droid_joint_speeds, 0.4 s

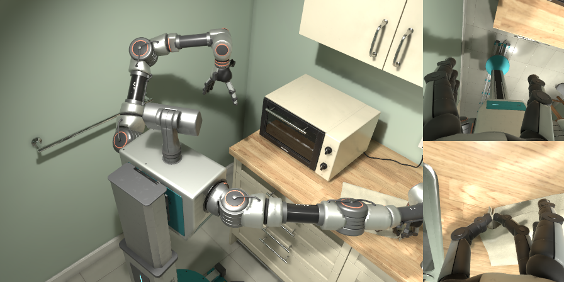R joints 96 61 -121 29 -66 81 44, 563 -735 947, 0 0 -100, -18 98 0, 0, tips 0 -11 145, 23 84 143, 0 6 147, -23 84 143. L joints 136 26 -108 85 -50 98 -35, 472 111 1292, 0 0 -100, 0 -100 0, 126, tips 0 76 145, 23 -74 147, 0 -74 147, -23 -74 147. Torso joints 699. Base. Camera -593 -691 2214, 58 47 -66, 63 -78 0

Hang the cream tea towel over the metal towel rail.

[0.54, 0.22, 0.01, 0.54, -0.31, 0.18, 0.32, 1.00, 0.000, 0.000, 0.000, 0.000, -0.006, 0.003, 0.000, 0.000, 0.000, 0.000, -0.006, 0.003, 0.00, -0.01, 0.00, -0.01, 0.00, 0.00, 0.00, 0.00, 0.000, 0.000, 0.000, 0.000, 0.000, 0.000, 0.000, 0.000, 0.000, 0.000, 0.000, 0.000, 0.000, 0.000, 0.000, 0.000]
